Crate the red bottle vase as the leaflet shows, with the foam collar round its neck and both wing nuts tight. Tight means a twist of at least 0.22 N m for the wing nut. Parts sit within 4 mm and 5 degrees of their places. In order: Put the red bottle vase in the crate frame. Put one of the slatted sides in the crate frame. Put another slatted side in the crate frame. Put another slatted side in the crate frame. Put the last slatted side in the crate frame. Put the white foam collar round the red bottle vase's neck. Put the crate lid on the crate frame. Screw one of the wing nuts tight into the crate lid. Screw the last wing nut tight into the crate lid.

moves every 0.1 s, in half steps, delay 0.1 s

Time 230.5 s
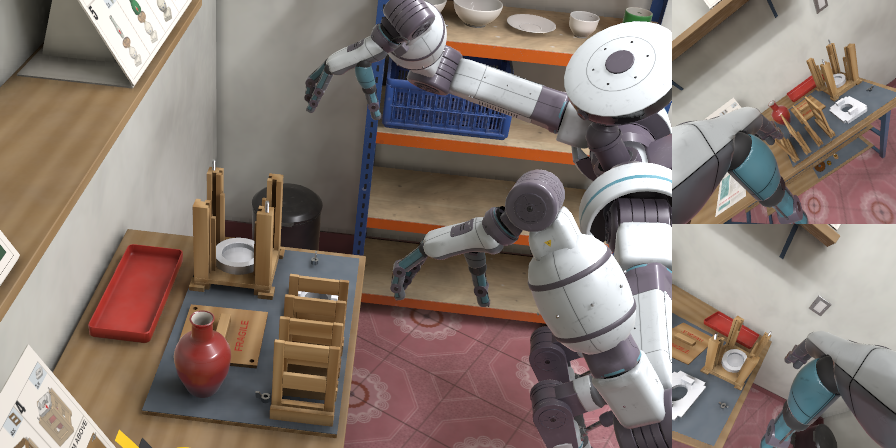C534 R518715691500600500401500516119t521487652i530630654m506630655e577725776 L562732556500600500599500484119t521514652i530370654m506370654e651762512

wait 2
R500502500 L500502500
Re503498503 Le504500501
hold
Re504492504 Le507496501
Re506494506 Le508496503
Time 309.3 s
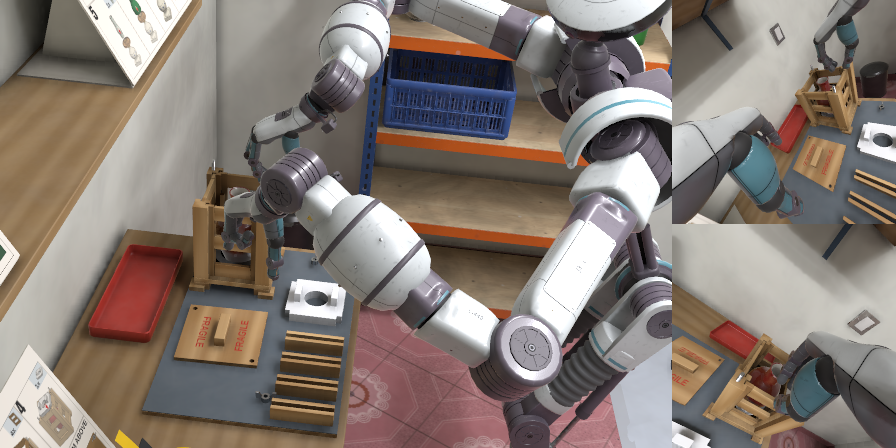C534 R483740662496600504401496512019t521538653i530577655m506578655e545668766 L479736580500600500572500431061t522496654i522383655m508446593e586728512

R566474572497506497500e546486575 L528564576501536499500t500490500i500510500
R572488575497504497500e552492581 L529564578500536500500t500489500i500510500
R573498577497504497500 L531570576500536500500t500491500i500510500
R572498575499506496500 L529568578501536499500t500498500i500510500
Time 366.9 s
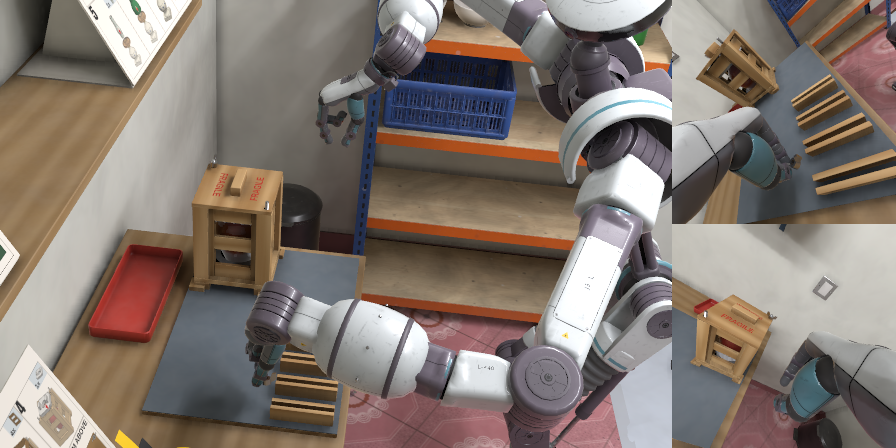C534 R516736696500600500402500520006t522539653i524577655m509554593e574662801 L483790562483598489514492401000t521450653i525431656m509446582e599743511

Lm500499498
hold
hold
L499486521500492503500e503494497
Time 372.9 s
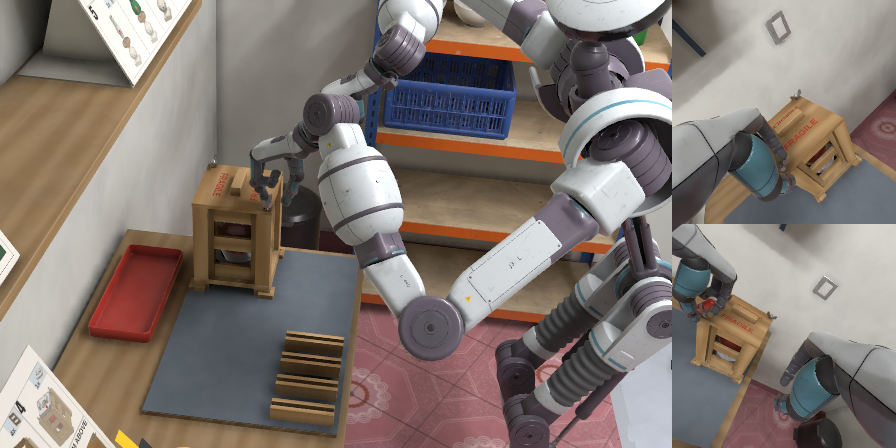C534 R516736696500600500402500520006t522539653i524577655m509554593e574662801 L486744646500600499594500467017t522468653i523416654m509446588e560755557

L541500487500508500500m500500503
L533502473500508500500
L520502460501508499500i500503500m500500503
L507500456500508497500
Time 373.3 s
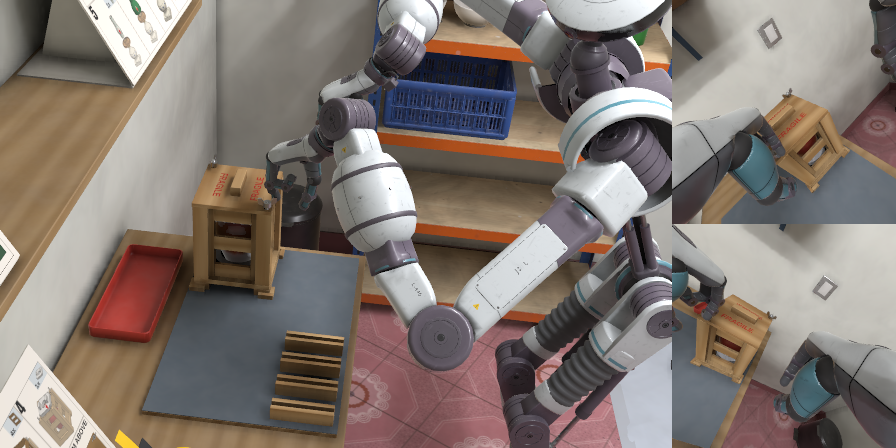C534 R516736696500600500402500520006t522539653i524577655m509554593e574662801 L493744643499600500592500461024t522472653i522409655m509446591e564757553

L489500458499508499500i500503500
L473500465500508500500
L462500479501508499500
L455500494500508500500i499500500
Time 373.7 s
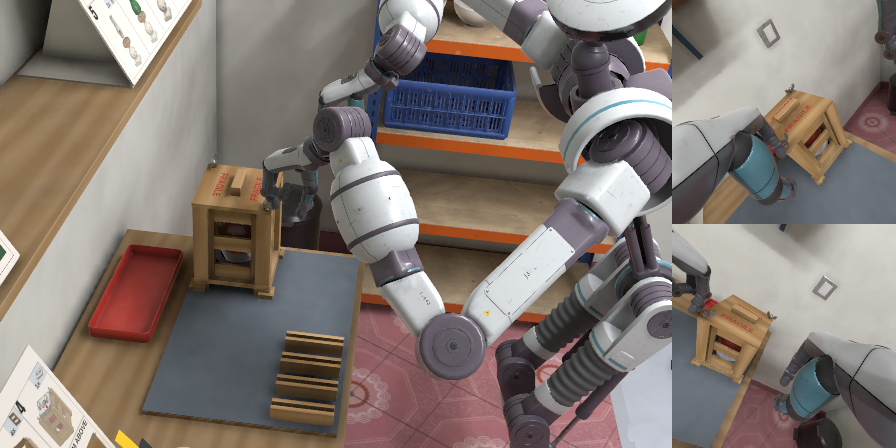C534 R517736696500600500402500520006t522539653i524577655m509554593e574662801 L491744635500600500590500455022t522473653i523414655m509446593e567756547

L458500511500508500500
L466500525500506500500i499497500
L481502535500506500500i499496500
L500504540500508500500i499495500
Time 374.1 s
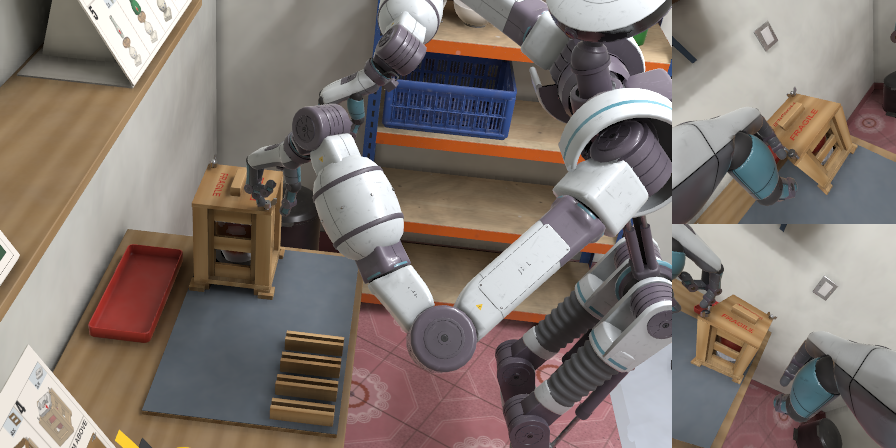C534 R516736696500600500402500520006t522539653i524577655m509554593e574662801 L483744637500600500587500451022t522473653i523415654m509446593e564754550

L518502535500508500500i499495501
L532500527500508503500
L541500513501510501500
L541502496500510500500
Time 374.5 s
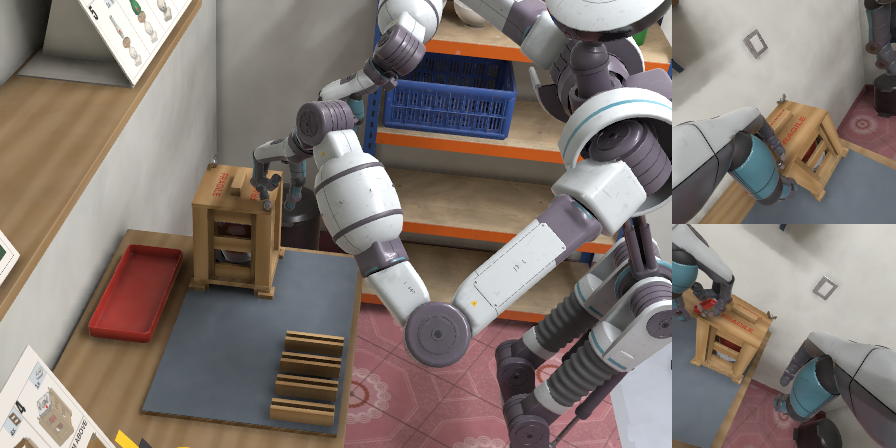C534 R516736696500600500402500520006t522539653i524577655m509554593e574662801 L487744644500600500584500445025t522473653i522408655m509446593e562755553

L531500477499508499500i500503499
L521498465500508500500i500504499
L504498459501508499500i500505499
L490498459501508499500i500505499
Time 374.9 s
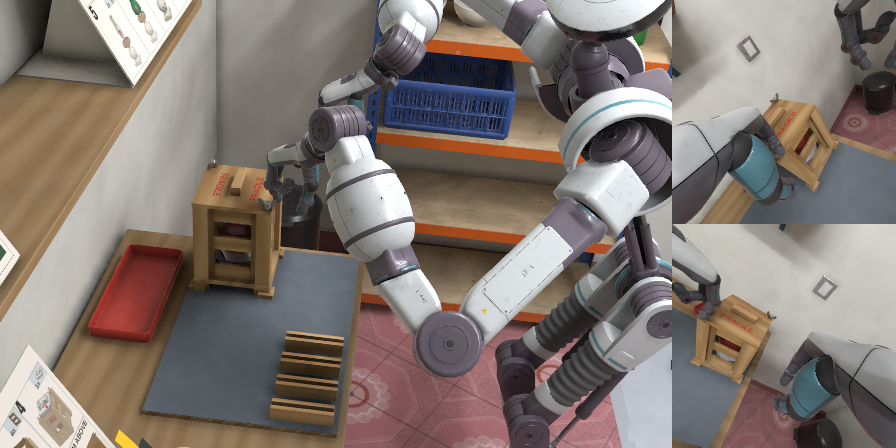C534 R516736696500600500402500520006t522539653i524577655m509554593e574662801 L493744639499600500580500440025t522473653i522409655m509446593e566755548

L472500466501508499500
L462502476499508499500
L458502491499508499500
L459502507500506500500i499499501
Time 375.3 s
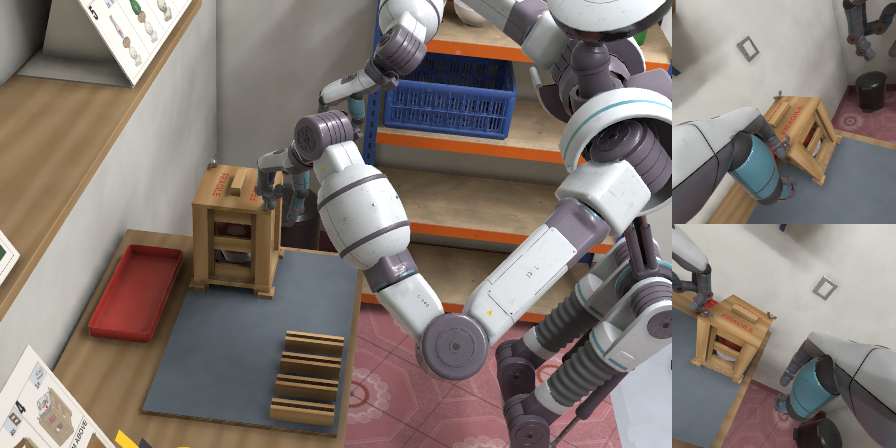C534 R517736696500600500402500520006t522539653i524577655m509554593e574662801 L487744633500600500576500435022t522473653i523415654m509446593e568754544

L466502525500506500500i499497501
L476502535500506500500i499495501
L487502527i499494501
L497500511499502501500i499495501
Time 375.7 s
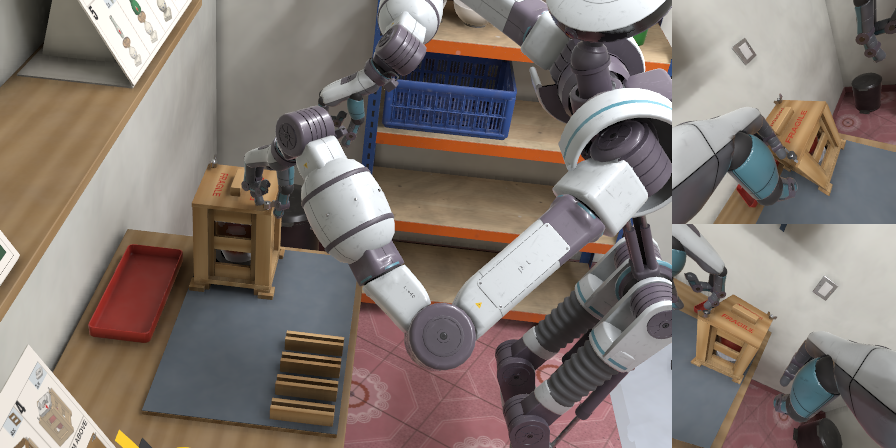C534 R516736696500600500402500520006t522539653i524577655m509554593e574662801 L481744638501600500573499431022t522473653i522414655m509446593e563752549

L503500503i499496500
Li499497500
hold
L500500503
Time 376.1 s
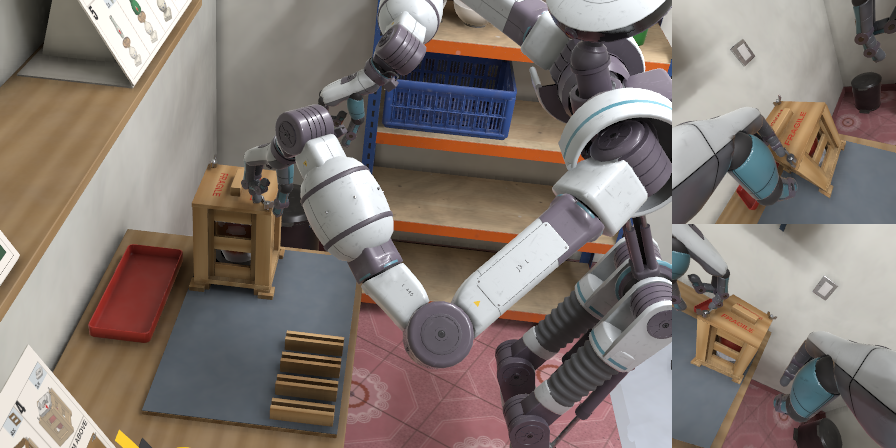C534 R517736696500600500402500520006t522539653i524577655m509554593e574662801 L481744638500600499572499431024t522473653i522410655m509446593e562752550

L508502514500504500500i499500500
L517502526500508500500
L531500523500508500500i500501500
L540498511501508499500
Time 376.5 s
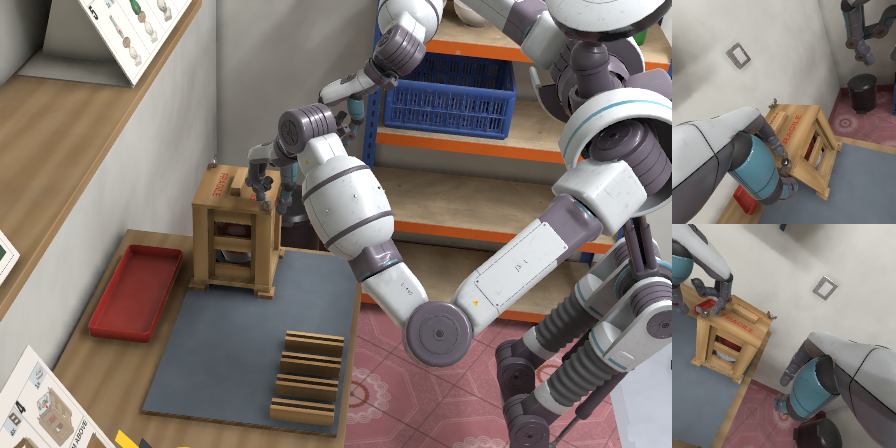C534 R516736696500600500402500520006t522539653i524577655m509554593e574662801 L483745642500600499570500428025t522473653i522409655m509446593e562752551

L540500494501508499500i500502499
L534500480500508500500i500503499
L523500466500508500500i500504499
L507502456501510499500i500505499
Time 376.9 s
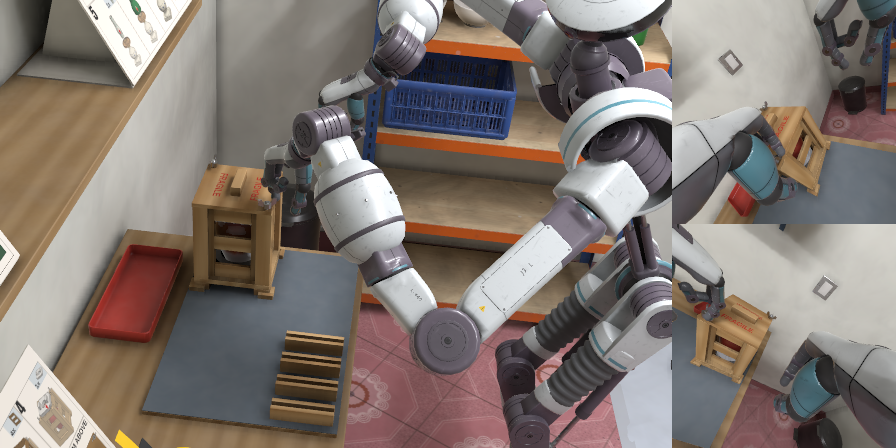C534 R516736696500600500402500520006t522539653i524577655m509554593e574662801 L491744640499600499566500425025t522473653i522409655m509446593e565754548

L489500458501508499500
L475500463499508499500i500504500
L460498477499508499500
L455498494500508500500
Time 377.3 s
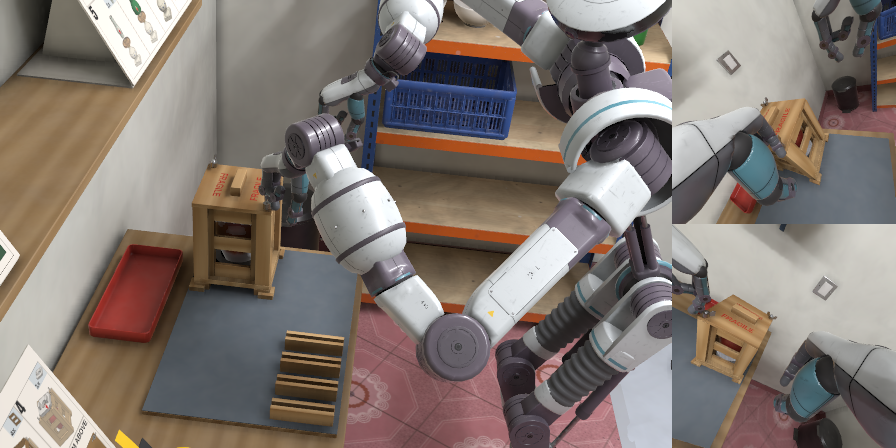C534 R517736696500600500402500520006t522539653i524577655m509554593e574662801 L489745632500600499560500420023t522473653i522413654m509446593e568753543

L458500511500506500500
L465502524500506500500i499498500
L479502535500508500500i499496500
L496504541499508501500i499494501
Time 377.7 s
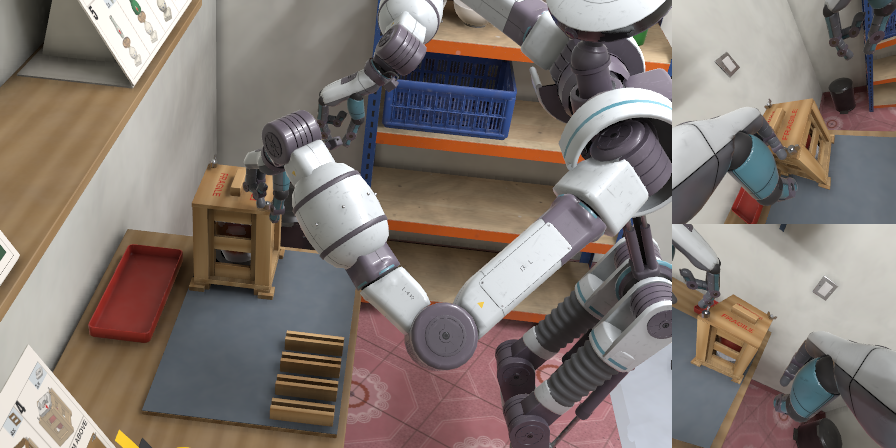C534 R517736696500600500402500520006t522539653i524577655m509554593e574662801 L480744635500600500556500417021t522473653i523417654m509446593e563750547

L513504538499508501500i499493501
L528500531500508500500i499494501
L538500513500508500500
L544500496501508501500
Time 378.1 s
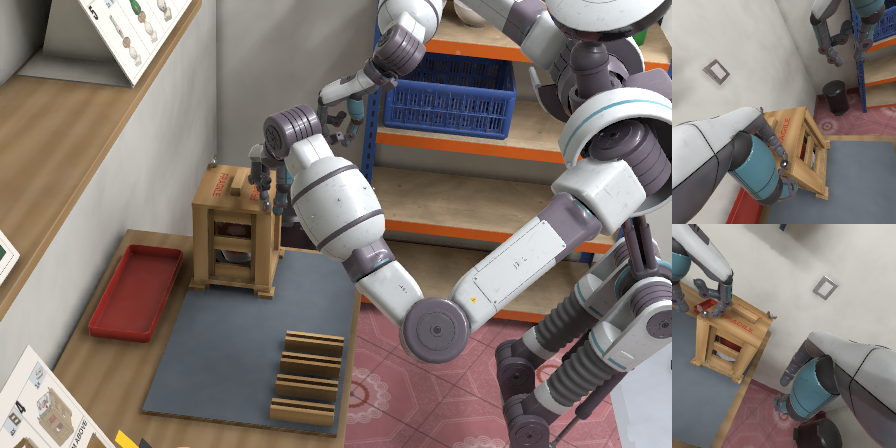C534 R516736696500600500402500520006t522539653i524577655m509554593e574662801 L484745642500600499551499414025t522473653i522409655m509446593e560751552

L537500478500508500500
L526500463501508499500i500503500
L507500456501510499500i500504499
L489500458500508500500i500506499
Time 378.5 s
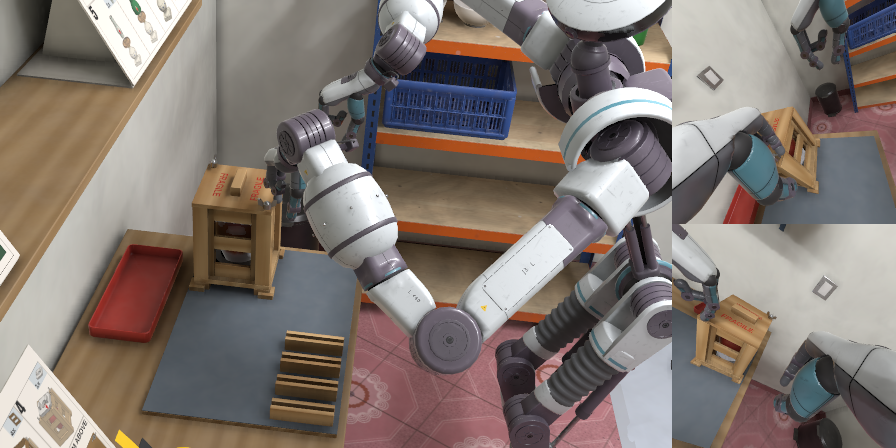C534 R517736696500600500402500520006t522539653i524577655m509554593e574662801 L490745637499600500545500411026t522473653i521407655m509446593e565752547

L472500466499508499500
L463500477500508497500i500505500
L458502494500508500500i500503500
L455502508500506500500
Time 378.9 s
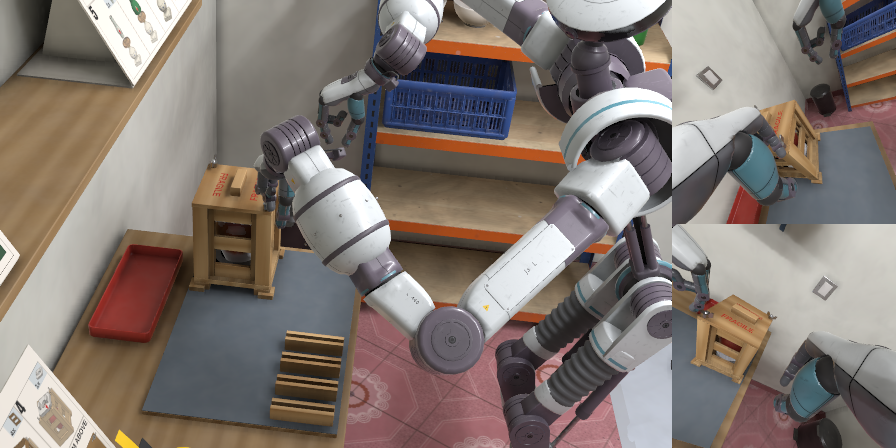C534 R517736696500600500402500520006t522539653i524577655m509554593e574662801 L485745631500600500539500408023t522473653i522413655m509446593e565750545

L463502525500506500500
L477502537i499497500
L498504541499502501500
L515504538i499495500
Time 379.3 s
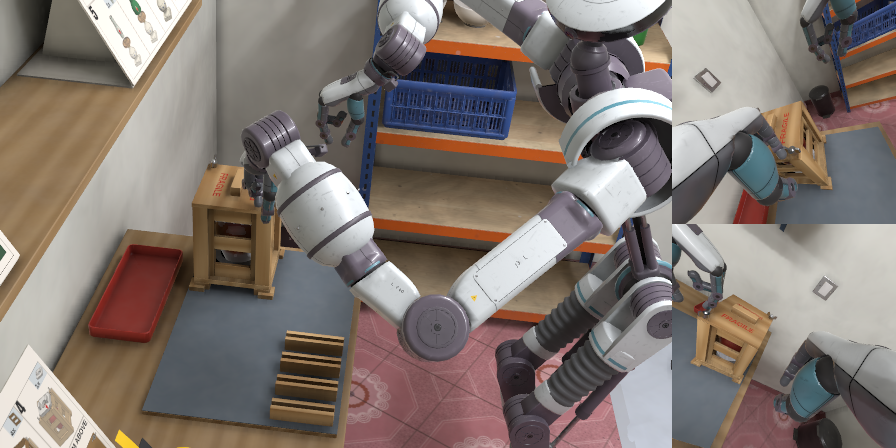C534 R516736696500600500402500520006t522539653i524577655m509554593e574662801 L478745636500600500535500407021t522473653i523416654m509446593e559748550

L525500526i499495500
L527498513t500499500i500499500
L516500507t500495500i501505500
L501504510t500492500i500499500
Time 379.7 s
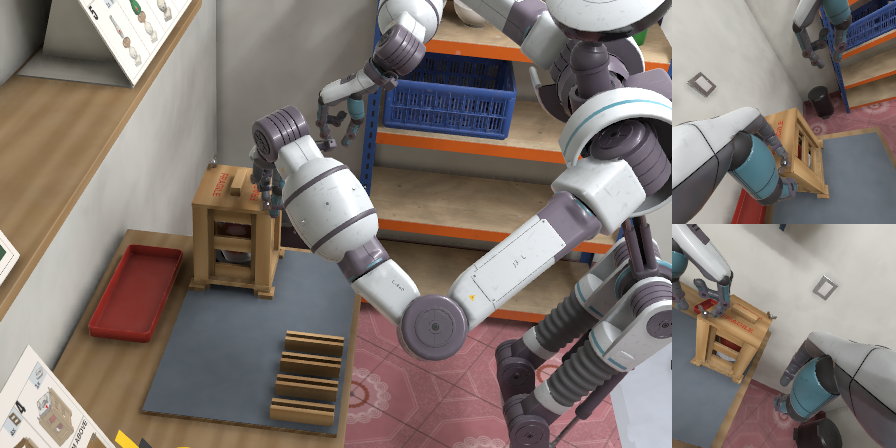C534 R516736696500600500402500520006t522539653i524577655m509554593e574662801 L483745641499600500535500406023t522472653i522411654m509446593e559750552

L491504511t500490500
L490504510t500499500i500503500
L493500507t500496499i501510499m500500497
Lt500502500i500499500m500499500
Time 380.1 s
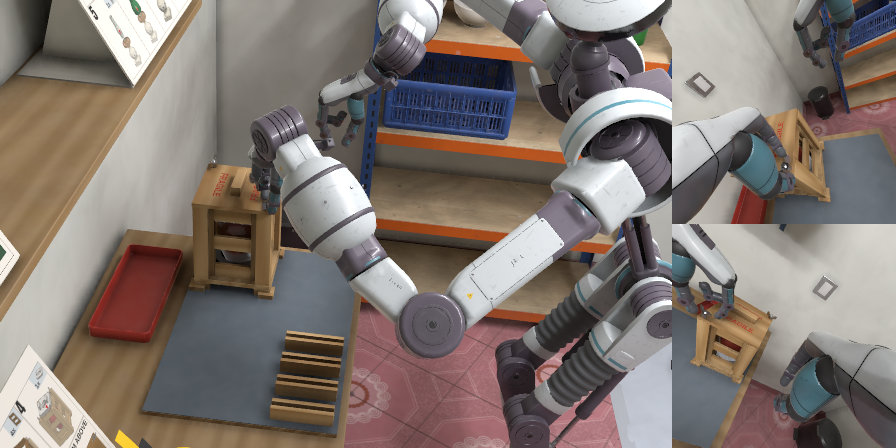C534 R516736696500600500402500520006t522539653i524577655m509554593e574662801 L481746643500600500535500406015t522465653i522413654m509446593e558750554

Lt500498500i500499500m500500501
L499500499i500501501
Lt500497500i501507500
Lt499501500i500504500
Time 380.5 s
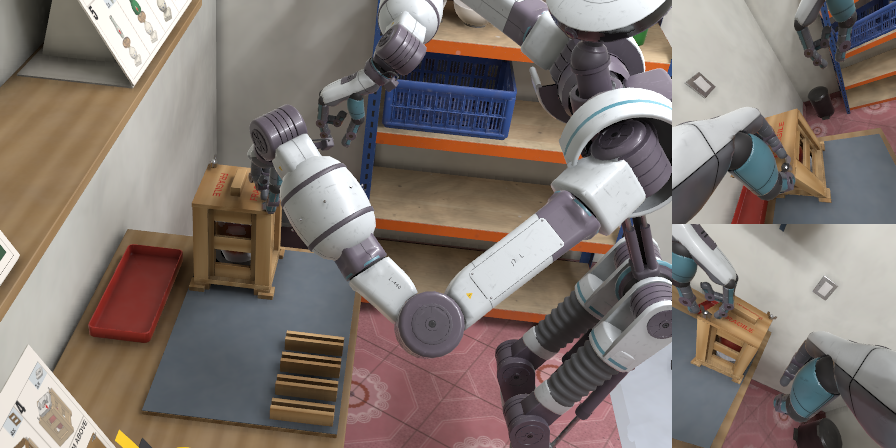C534 R517736696500600500402500520006t522539653i524577655m509554593e574662801 L481746643500600500535500406012t522463653i523416655m509446593e558750554

Lt500493499i501506499m500500498
Lt500501500i500499500m499500500
L500500500500514500500t500499500i500502500
L500502500500532500500t500498499i500503499m500499500
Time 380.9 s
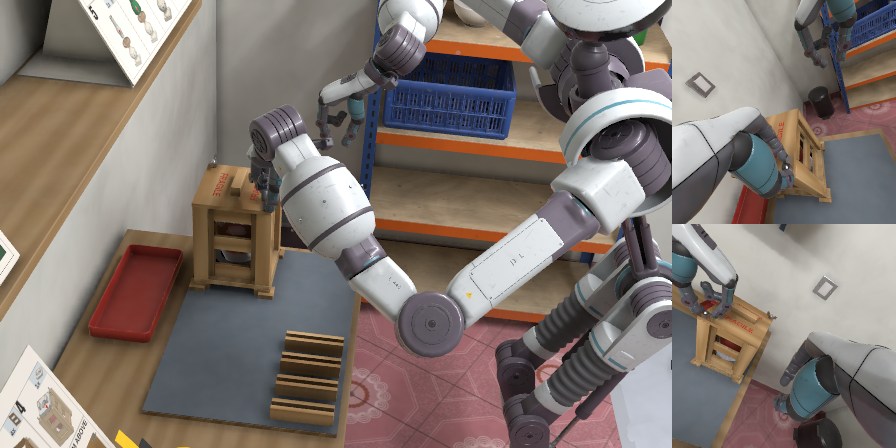C534 R516736696500600500402500520006t522539653i524577655m509554593e574662801 L481746643500600500534500406007t522461653i524420654m508446592e558750554

L499502501500544500500t501489497i502512497m501500497
L499500501500552500500t500500501i500498501m501500500
L500500500499556499500t500499500i500502500
L501500501499556499500t500494498i501506498m500500497
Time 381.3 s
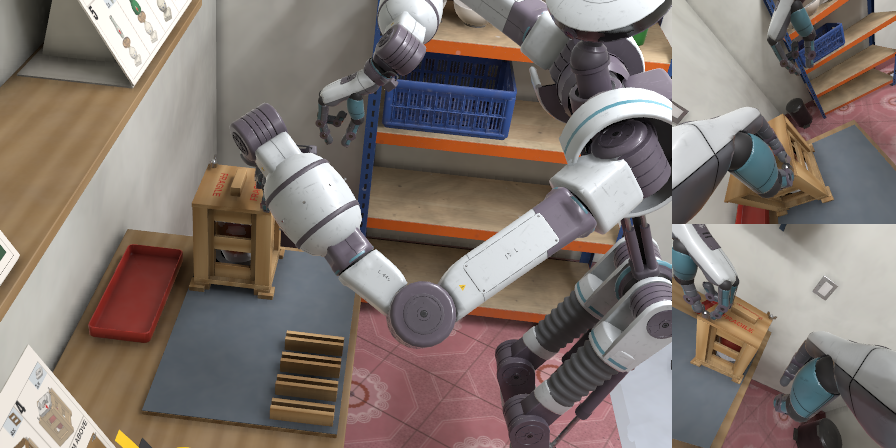C534 R516736696500600500402500520006t522539653i524577655m509554593e574662801 L481746643499600500500500400004t522459652i524422654m509446592e555747557

L501502501499556499500t500490496i502512496m500501496e469460517
L500500503500556500500t500495498i501506498e469440503
L500498500500554500500t499497500i500503500m500500496e467430498
L501498499499554499500t499496500m500500496e467428504
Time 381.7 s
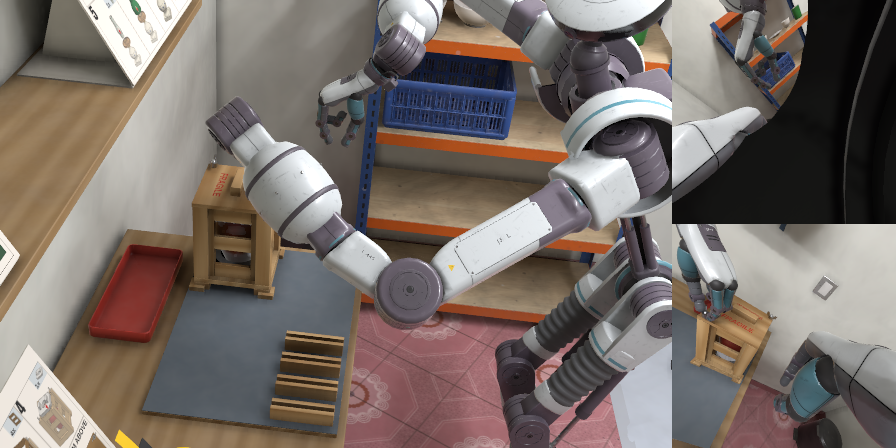C534 R516736696500600500402500520006t522539653i524577655m509554593e574662801 L481746643499600500459500409002t523458652i524424654m509447588e548738561

L501500501499556499500m500500496e467430510
L501500501499556499500m500500496e470432515
L503500500499554499500m500500496e472434517
L500500500500552500500t497497499e474434520
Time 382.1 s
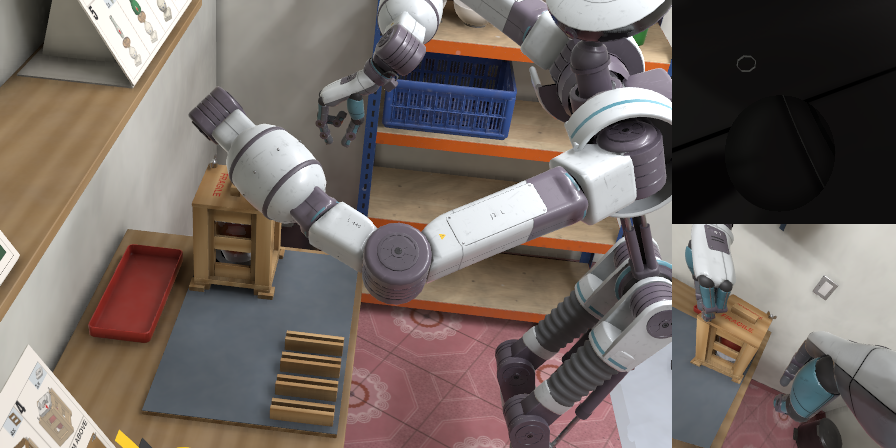C534 R516736696500600500402500520006t522539653i524577655m509554593e574662801 L481746643499600500426500433004t524459653i524423655m509446583e541723562

L500500500500550500500t496497499i501503499m500499498e476436521
L503500500499548499500t497496499i501505499m500498499e479438521
L501502499499546499500e482440521
L500500500500544500500m500500501e483440523
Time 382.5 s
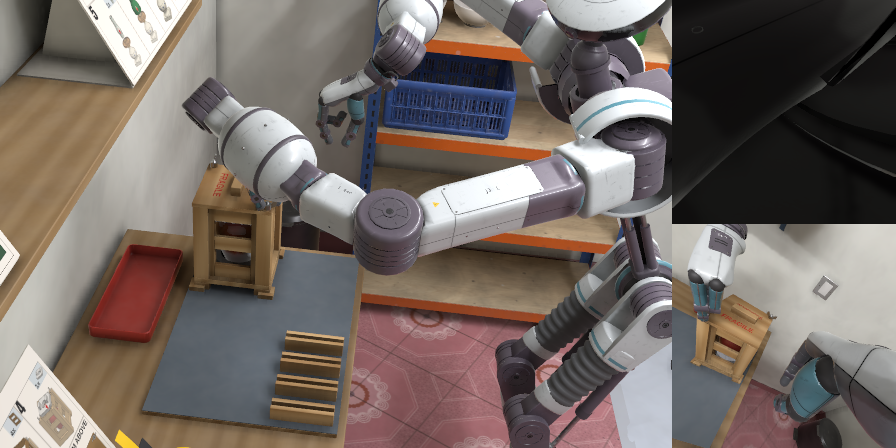C534 R516736696500600500402500520006t522539653i524577655m509554593e574662801 L481746644500600501407500463005t527459653i523422655m509445580e536709566

L501502499499538501500t495497499i501505499e486446520
L501502499497532500500i501505499m500500502e490456518
L500502497499522499500t493498499i501504499m500500502
Lm500500503
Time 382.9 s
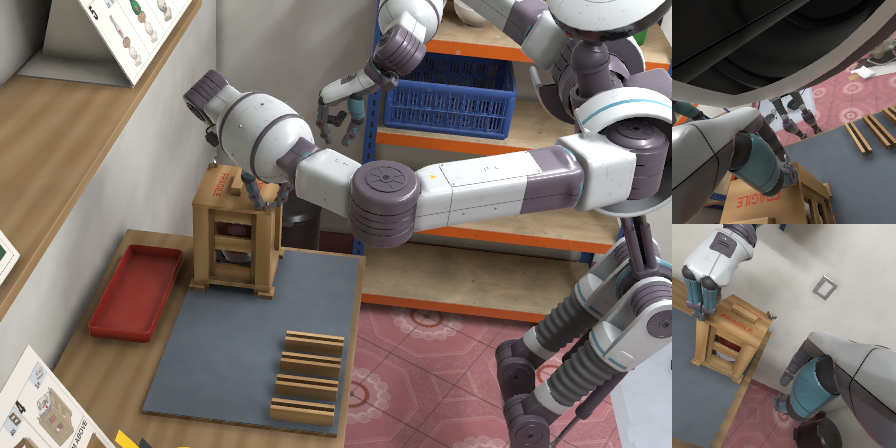C534 R517736696500600500402500520006t522539653i524577655m509554593e574662801 L481746644500600500401500488006t530459653i523422655m509445582e534698570

hold
Lt492497499i501506498
L500502497499500501500t492495499i501507498m499500500e500494497
L500502497499480501500i501508498m500500498e504476482
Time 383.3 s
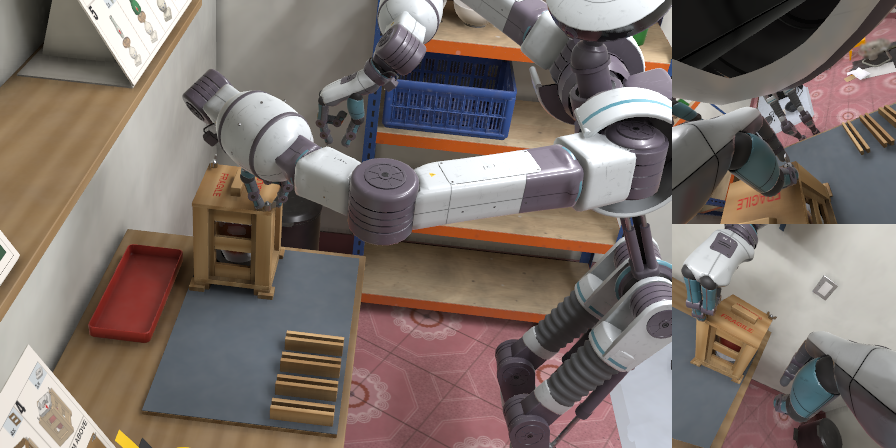C534 R516736696500600500402500520006t522539653i524577655m509554593e574662801 L481746644500600501401500489005t530459653i523421655m509445584e533697571

L500502497500454500500t493493498i502510498m500500497e513478462
L500500497500440500500m500500496
L501498499501438501500t495494498i501507498m500499497
L501482499503456500500t497496499i500504499e520498455
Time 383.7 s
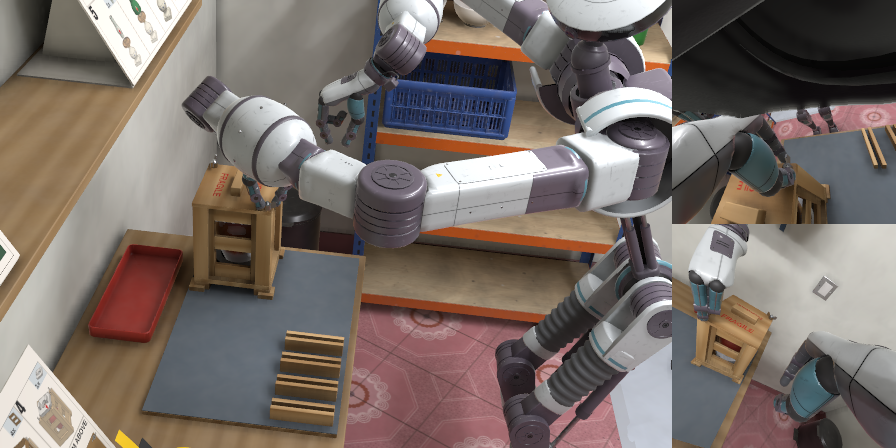C534 R517736696500600500402500520006t522539653i524577655m509554593e574662801 L481746643500600499410499457003t524458653i524425654m509445580e536694565

L501460499503476500500t499497499i500502499e510482473
L501458493503480500500t501500500i500501500m500501500e511482475
L500476480501472499500t501504501i500497501m500500502
L499488473500466500500t500509501i499493501m500499505
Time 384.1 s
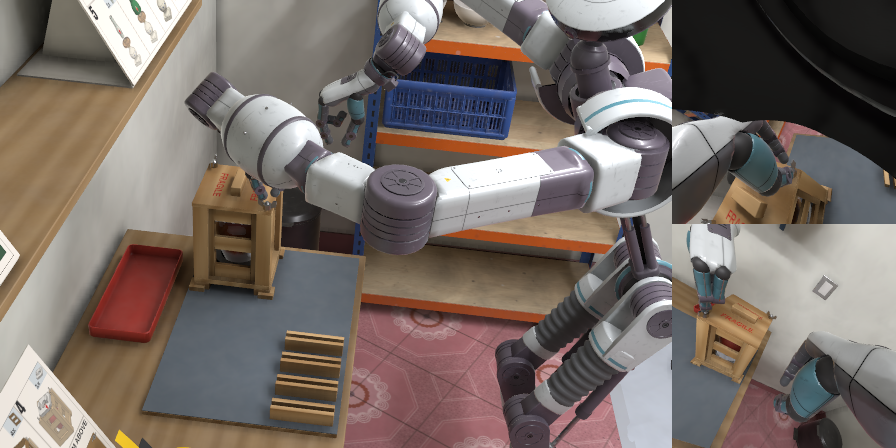C534 R516736696500600500402500520006t522539653i524577655m509554593e574662801 L481740642500600500421499438000t523455652i524426654m509445579e539692557

L499498470500464500500t499512501i499490500m500500506
L499494473503464500500t498513501i498489500
L499492473503462500500t499513500i498488500m500503506e530496448
L500492475500462500500t499512500i498488500m499501506e531492449
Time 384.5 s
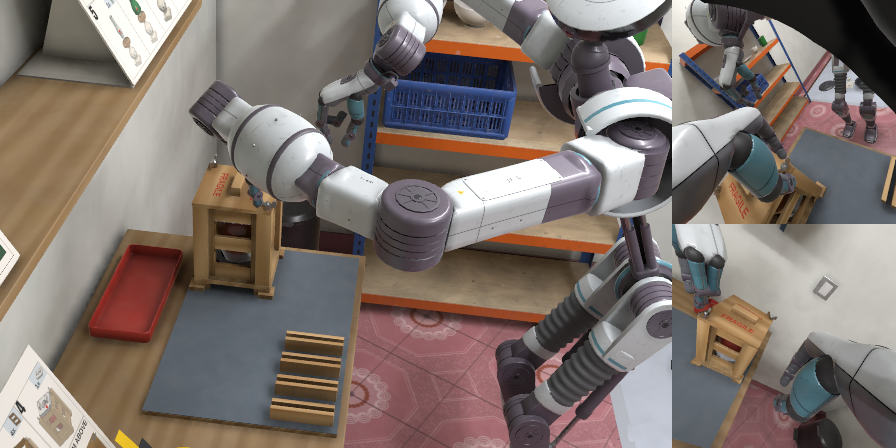C534 R516736696500600500402500520006t522539653i524577655m509554593e574662801 L481738636500600500441500419019t522469653i523414655m509445586e544692547

L500492475500464500500t500511500i499489500m500501505e533494453
L500492475501464501500m500499504e533496453
L499496473501464501500e534496455
L502500473501464499500t500502500e537500455
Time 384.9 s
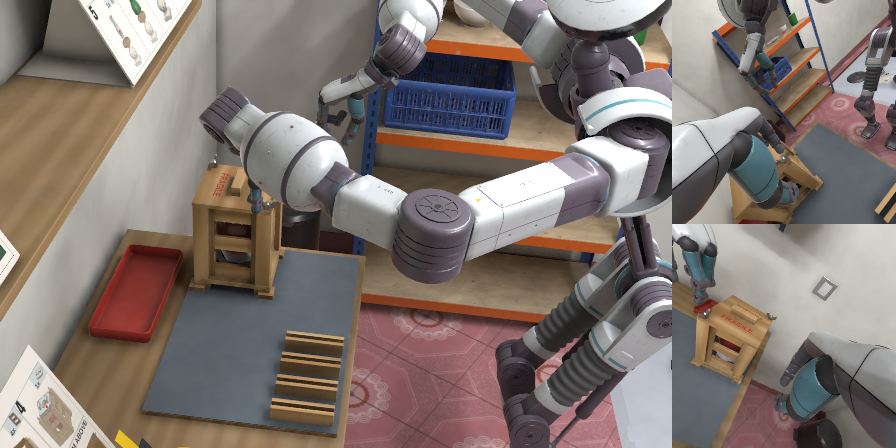C534 R517736696500600500402500520006t522539653i524577655m509554593e574662801 L481737631500600499465499406036t521481653i521402655m509446592e550690537

L500492475503464500500e534492458
L500498475501464501500
L500498475501464501500
L499492473501464501500
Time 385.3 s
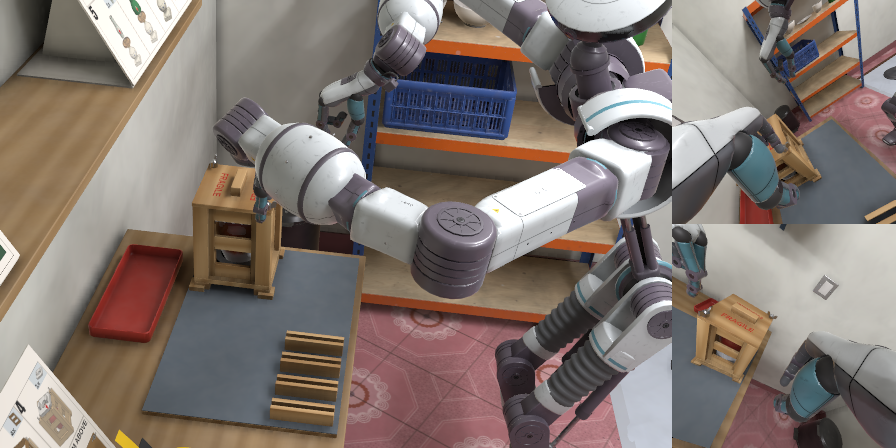C534 R517736696500600500402500520006t522539653i524577655m509554593e574663801 L481736625500600500492500400038t521482653i521402655m509445593e557689528

L502500473500464500500
L500500475500464500500
L499498476500464500500e533486470
L499498473501464501500e535484470
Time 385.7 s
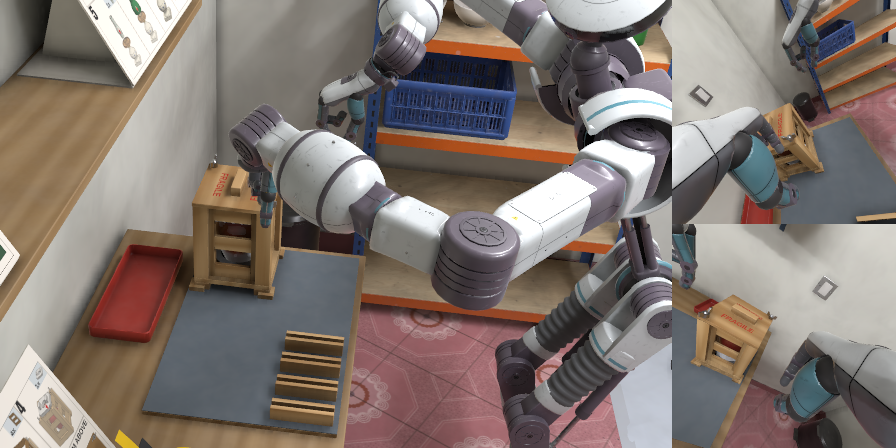C534 R516736696500600500402500520006t522539653i524577655m509554593e574662801 L480735619500600499519499402038t521482653i521402655m509445593e565688521

L500496472501466501500
L502498473500466500500
L502502473500464500500
L500500475499464501500
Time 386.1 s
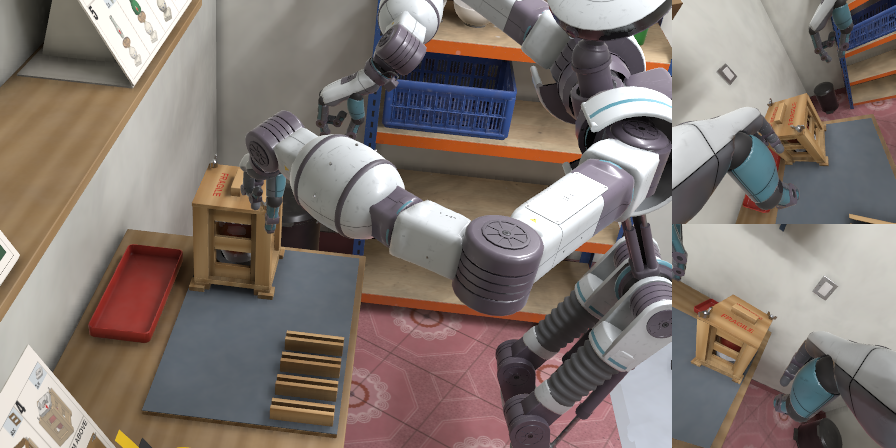C534 R517736696500600500402500520006t522539653i524577655m509554593e574662801 L480735614501600500545500410038t521482653i521402655m509445593e572686515

L499502476499464501500
L499502476500464500500e528486480
L499500473501464501500
L497500472500464503500
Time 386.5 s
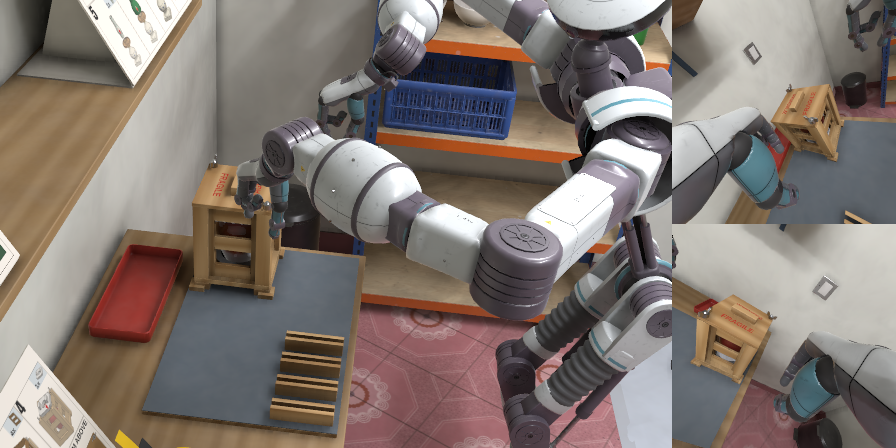C534 R516736696500600500402500520006t522539653i524577655m509554593e574662801 L480735608501600500567500426038t521482653i521402655m509445593e577684510

L499502473499466501500
L497500477500470500500
L499500482500476500500
L500502489500486500500
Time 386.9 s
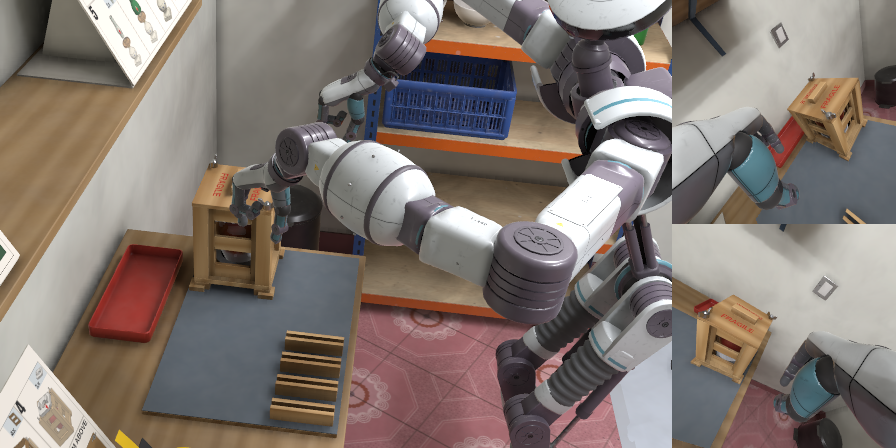C534 R516736696500600500402500520006t522539653i524577655m509554593e574662801 L479735603500600500583500444038t521482653i521402655m509445593e582683507

hold
hold
hold
hold
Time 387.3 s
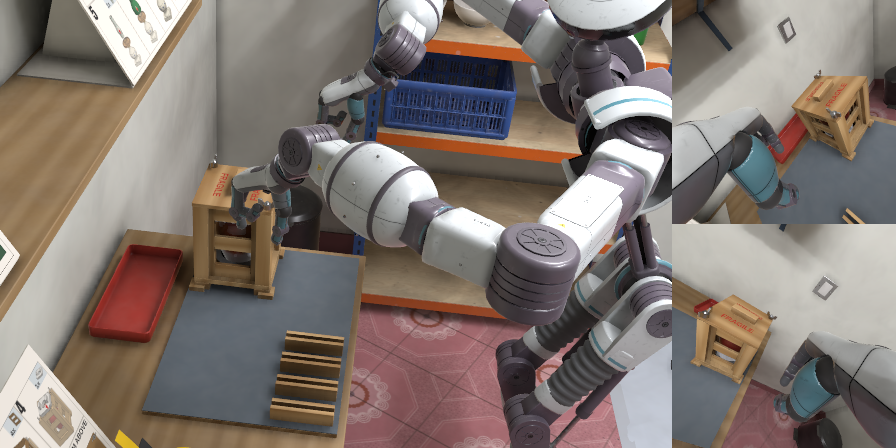C534 R516736696500600500402500520006t522539653i524577655m509554593e574662801 L479736602500600500585500448038t521482653i521402655m509445593e583683507

hold
hold
hold
hold
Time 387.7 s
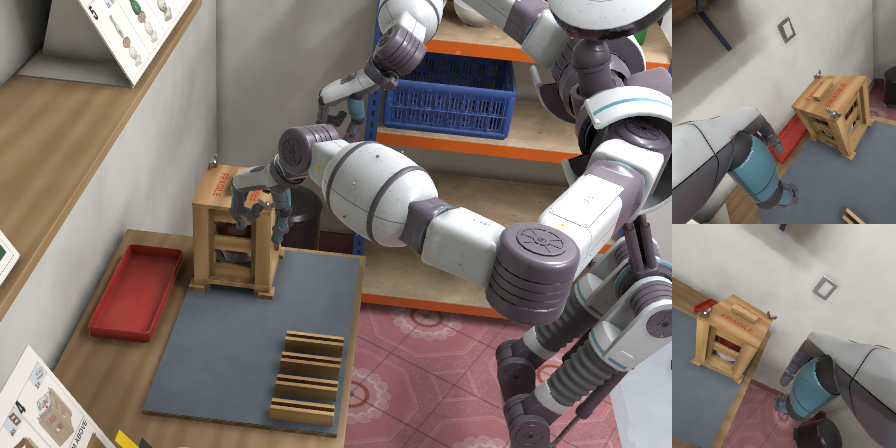C534 R516736696500600500402500520006t522539653i524577655m509554593e574662801 L479736602500600500585500448038t521482653i521402655m509445593e583683507

hold
hold
hold
hold
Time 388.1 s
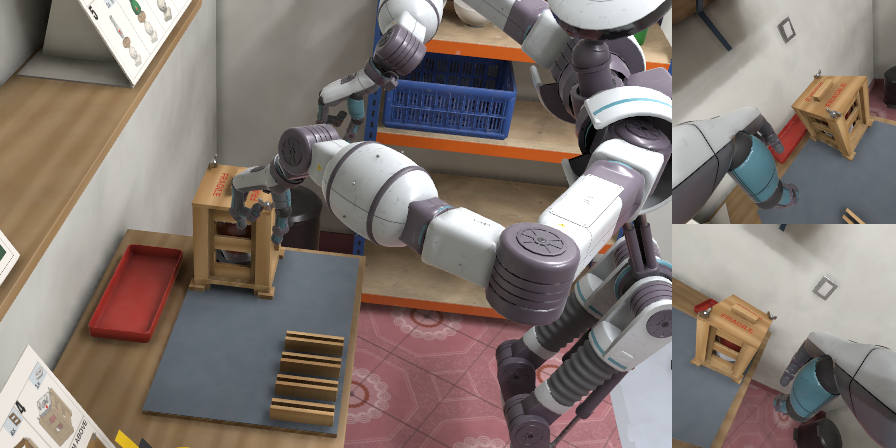C534 R516736696500600500402500520006t522539653i524577655m509554593e574662801 L479736602500600500585500448038t521482653i521402655m509445593e583683507

done
